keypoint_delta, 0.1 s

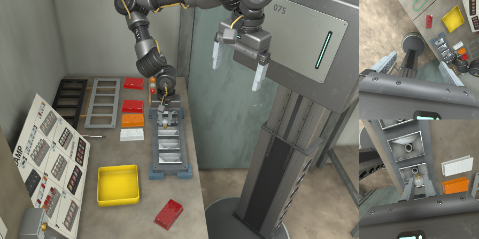R -8 866 967, 0 100 -1, -100 0 -7, 24. L 160 426 658, 0 100 0, -70 0 71, 110. Base. Camera 967, 4 66 75, 100 -6 0

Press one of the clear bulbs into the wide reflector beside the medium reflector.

R512500455494501501506501502 L500500500501500499501500499 B500500500
